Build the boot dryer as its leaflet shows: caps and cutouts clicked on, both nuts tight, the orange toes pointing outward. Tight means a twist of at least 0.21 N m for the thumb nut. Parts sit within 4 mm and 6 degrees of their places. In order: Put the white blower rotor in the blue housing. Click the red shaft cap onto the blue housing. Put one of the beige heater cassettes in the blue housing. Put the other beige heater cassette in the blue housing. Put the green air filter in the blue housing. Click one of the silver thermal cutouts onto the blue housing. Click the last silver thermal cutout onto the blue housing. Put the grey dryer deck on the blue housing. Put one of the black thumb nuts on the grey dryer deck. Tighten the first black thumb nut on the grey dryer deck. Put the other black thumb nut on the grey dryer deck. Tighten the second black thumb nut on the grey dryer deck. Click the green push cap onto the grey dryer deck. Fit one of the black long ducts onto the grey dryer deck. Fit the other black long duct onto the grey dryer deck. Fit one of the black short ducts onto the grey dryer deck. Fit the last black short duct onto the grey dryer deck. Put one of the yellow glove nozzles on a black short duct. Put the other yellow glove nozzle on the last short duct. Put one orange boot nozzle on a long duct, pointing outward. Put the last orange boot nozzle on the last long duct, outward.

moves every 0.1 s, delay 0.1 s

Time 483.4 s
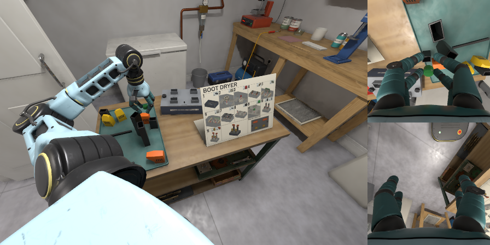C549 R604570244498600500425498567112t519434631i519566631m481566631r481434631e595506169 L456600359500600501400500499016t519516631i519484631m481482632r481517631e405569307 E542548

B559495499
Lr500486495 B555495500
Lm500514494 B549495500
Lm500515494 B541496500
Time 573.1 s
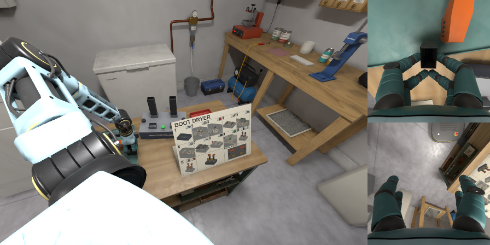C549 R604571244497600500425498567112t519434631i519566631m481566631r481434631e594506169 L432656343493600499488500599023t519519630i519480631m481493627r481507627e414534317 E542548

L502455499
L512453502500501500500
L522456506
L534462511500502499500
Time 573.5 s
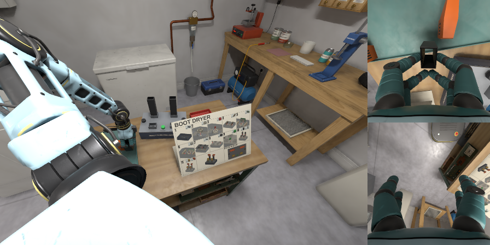C549 R604571244498600500425498567112t519434631i519566631m481566631r481434631e594506169 L433643344493600500489499599023t519519630i519480631m481493627r481507627e415523313 E542548

L542465515500502499500
L545469517499503499500
L546472518
L546480522500503500500
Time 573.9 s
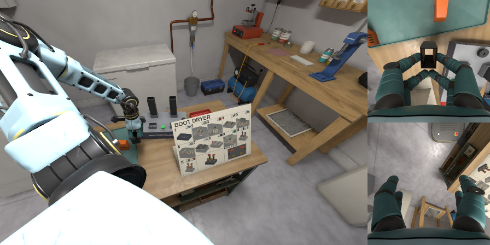C549 R604571244498600500425498567112t519434631i519566631m481566631r481434631e594506169 L444634348493600500491499600023t519519630i519480631m481493627r481507627e416519311 E542548

L546489527500502500500
L546496533500503500500
L546499535
L541499533500502499500
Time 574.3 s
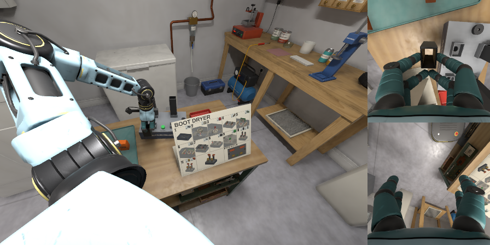C549 R604571244498600500425498567112t519434631i519566631m481566631r481434631e594506169 L460629357493600499494501600023t519519630i519480631m481493627r481507627e417527317 E542548

L533499529e507547519
L527499526500500500500
L530500528500501500500
L539501531
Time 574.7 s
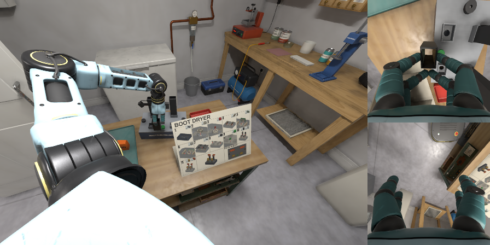C549 R604571244498600500425498567112t519434631i519566631m481566631r481434631e594506168 L471629367493600498495501600023t519519630i519480631m481493627r481507627e419541323 E542548

L547504532501503499500
L549508529
L543510521501502499500
L533511513e542501512
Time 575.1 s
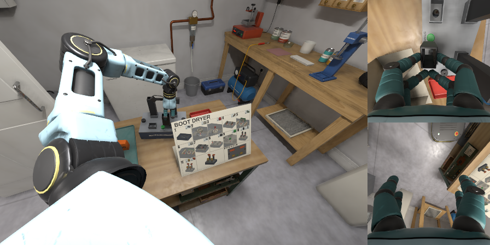C549 R604571244498600500425498567112t519434631i519566631m481566631r481434631e594506168 L483630377492600498497502600022t519519630i519480631m481493627r481507627e436536332 E542548

L520508506e528501507
hold
L503501500
hold
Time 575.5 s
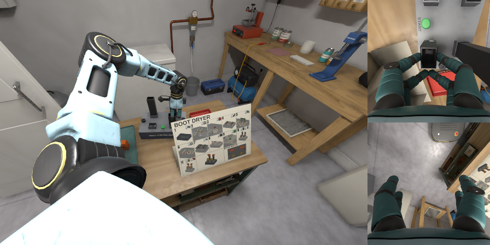C549 R604571244498600500425498567112t519434631i519566631m481566631r481434631e594506168 L490633379492600498498502600022t519519630i519480631m481493627r481507627e447537335 E542548

hold
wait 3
L499499500
hold
hold
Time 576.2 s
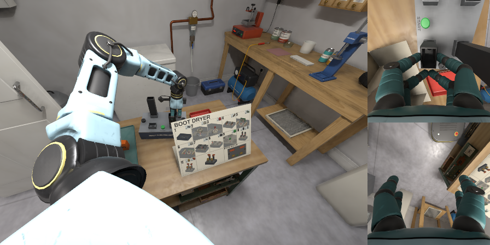C549 R604571244497600500425498567112t519434631i519566631m481566631r481434631e594506168 L490633379493600499498501600022t519519630i519480631m481493627r481507627e447536335 E542548

hold
hold
L501501499
L502503499
L502504499
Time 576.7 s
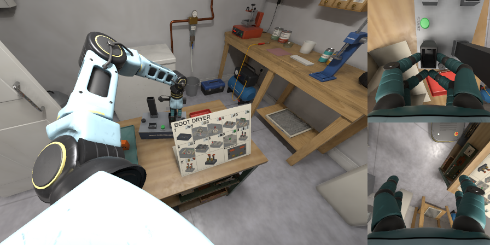C549 R604571244497600500425498567112t519434631i519566631m481566631r481434631e594506168 L490633380493600499498501600022t519519630i519480631m481493627r481507627e448537335 E542548

L502505499
L501504499
L500504499e506500501
L499503499e508498500
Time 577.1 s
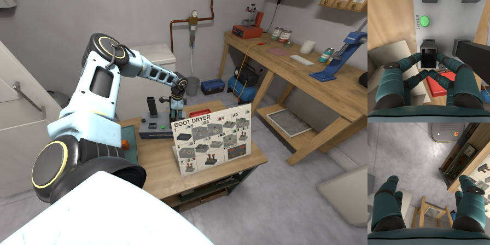C549 R604571244497600500425498567112t519434631i519566631m481566631r481434631e594506168 L491635380493600498498501600022t519519630i519480631m481493627r481507627e449537336 E542548

L499503499e509497500
L500503499
L500503499
L500505499
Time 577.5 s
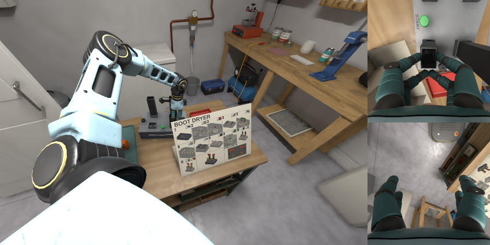C549 R604570244497600500425498567112t519434631i519566631m481566631r481434631e594506168 L491635380493600499498501600022t519519630i519480631m481493627r481507627e451536336 E542548

L499506499
L499507499
L499508498
L499508498
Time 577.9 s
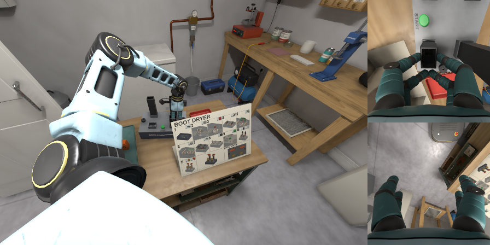C549 R604570244497600500425498567112t519434631i519566631m481566631r481434631e594506168 L491638380493600498498501600022t519519630i519480631m481493627r481507627e452537336 E542548

L500508499
L500507499
L500506499
hold
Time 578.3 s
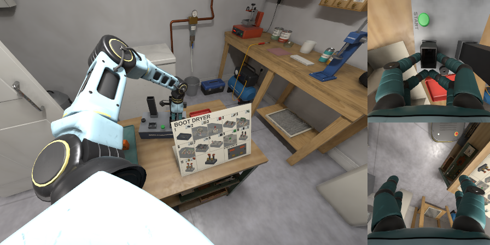C549 R604570244497600500425498567112t519434631i519566631m481566631r481434631e594506168 L491640380493600498498501600022t519519630i519480631m481493627r481507627e453538336 E542548

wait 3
Lt500494498i500512496r500499499
L499500498t500498500i500504499m500501500r500499500
Lt500501500i500499500m500499500r500501500
Lt500503500i500497500m500497500r500503500
Lt500505500i500495500m500495500r500505500
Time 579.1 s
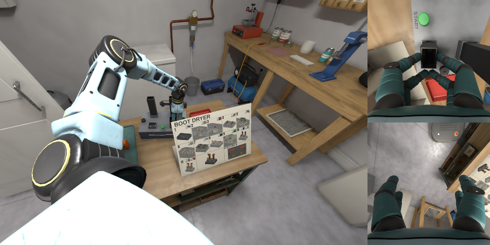C549 R604570244497600500425498567112t519434631i519566631m481566631r481434631e594506168 L491641380493600499498501600024t519520631i519480631m481493627r481507627e453539337 E542548

Lt500511500i500488500m500483503r500517503
L500499499i500491500m500482503r500518503
Lt500505500i500495500m500484503r500516503
Lm500490502r500510502
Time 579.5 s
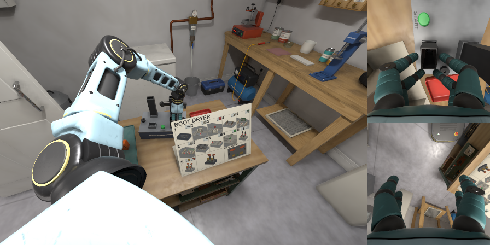C549 R604570244497600500425498567112t519434631i519566631m481566631r481434631e594506168 L491641379493600499498501600042t519529631i519471631m481481629r481519629e453539336 E542548

hold
Lm500497501
Lr500502500
L499498499
L500492499m500499500
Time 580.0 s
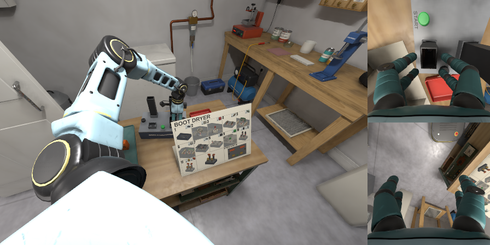C549 R604570244497600500425498567112t519434631i519566631m481566631r481434631e594506168 L491641380493600499498501600044t519530631i519470631m481471631r481529631e453539336 E542548

L500485499
L500477499
L497472497
L482474493500496499500
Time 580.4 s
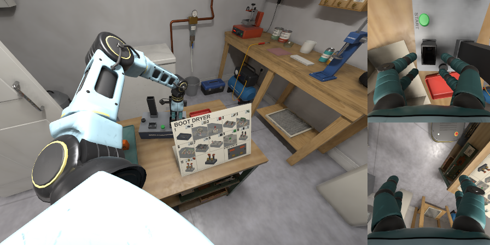C549 R604570244497600500425498567112t519434631i519566631m481566631r481434631e594506168 L491636380493600499498501600044t519530631i519470631m481470631r481530631e452537336 E542548

L465479487501491498500
L448487482501487498500
L439492479501486498500
L435496477500485498500
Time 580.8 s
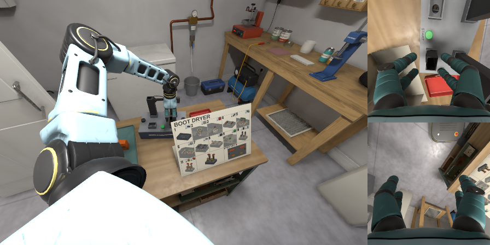C549 R604570244497600500425498567112t519434631i519566631m481566631r481434631e594506168 L480630377495600500489500599044t519530631i519470631m481470631r481530631e441532332 E542548

L436497475500485498500e444497469
L437498473500484498500e457486468
L437497472500484498500t500503500i500497500m500496500r500504500e472473468
L434497474501484498500
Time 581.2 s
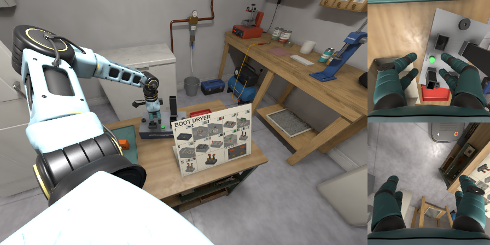C549 R604570244497600500425498567112t519434631i519566631m481566631r481434631e595507168 L461629370498600500473499596044t519530631i519470631m481470631r481530631e423531323 E542548

L432497477501483498500r500503500
L433500483501480498500
L435503489502477498500
L438506494502475498500
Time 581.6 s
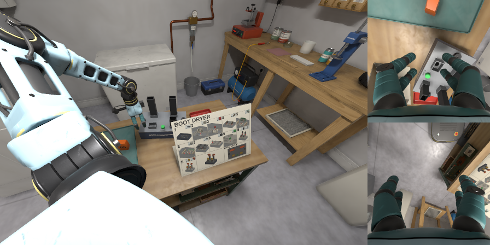C549 R604570244497600500425498567112t519434631i519566631m481566631r481434631e594506169 L440629364501600501456499590049t519533631i519467631m481467631r481533631e417521314 E542548

L439508496502474499500
L440508497503474499500
L440509497503475499500
L439509497503475498500
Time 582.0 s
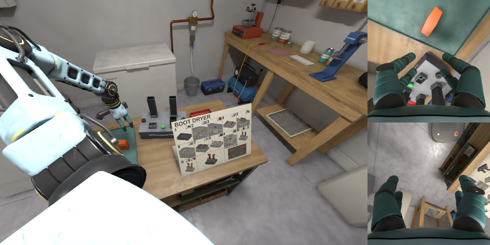C549 R604570244497600500425498567112t519434631i519566631m481566631r481434631e594506169 L422631363503600504433499574050t519533631i519467631m481466631r481533631e413520309 E542548

L438509497503475498500
L439508496503474498500
L440508496503474499500
L441508495503474499500
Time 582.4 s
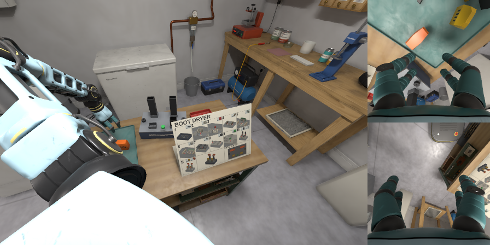C549 R604570244497600500425498567112t519434631i519566631m481566631r481434631e595506169 L403634363504600508415499553050t519533631i519467631m481466631r481533631e409524306 E542548

L441508496503475499500
L438510497503475499500
L436513498504476500500
L434515499504477500500
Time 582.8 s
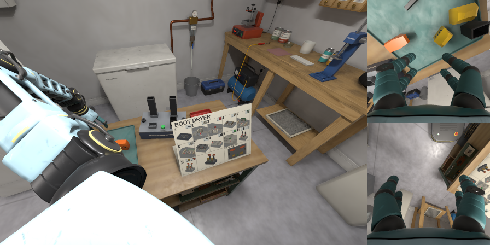C549 R604570244497600500425498567112t519434631i519566631m481566631r481434631e594506169 L384637362503599512404500527050t519533631i519467631m481466631r481533631e406529305 E542548

L433516500504477501500
L434518500503477501500
L437519499503478501500
L450519501502483501500
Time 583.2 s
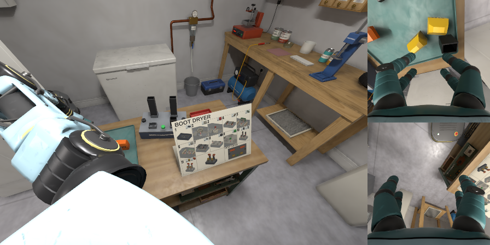C549 R604570244497600500425498567112t519434631i519566631m481566631r481434631e595506169 L363643362501599515400500502050t519533631i519467631m481466631r481533631e404541307 E542548

L466516504502490502500
L483510507502496502500
L494505507
hold
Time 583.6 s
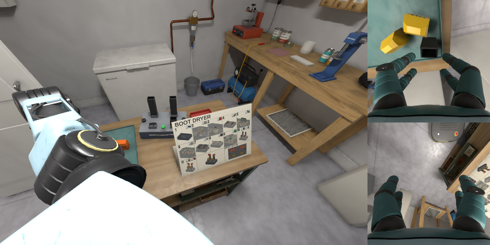C549 R605570244497600500425498567112t519434631i519566631m481566631r481434631e595507168 L351648362498599517401500490050t519533631i519467631m481466631r481533631e408558314 E542548

hold
hold
hold
hold
